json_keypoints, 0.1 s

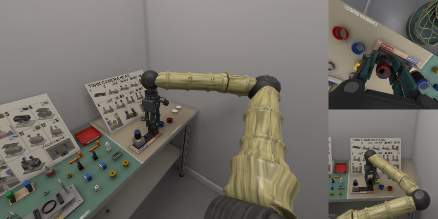R 569 -378 87, -1 0 -100, -36 93 0, 39. Base. Head -41 31. Camera 118 -61 492, 64 -57 -51, -66 -75 0
{"arm": {"points": [569.5, -378.0, 206.8, 579.5, -405.3, 86.7, 558.0, -350.4, 86.9]}, "base": [0.0, 0.0, 0.000], "head": [-0.723, 0.536]}

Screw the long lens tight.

{"arm": {"points": [568.8, -377.9, 207.4, 577.5, -401.7, 87.3, 558.9, -353.9, 87.4]}, "head": [-0.722, 0.537]}
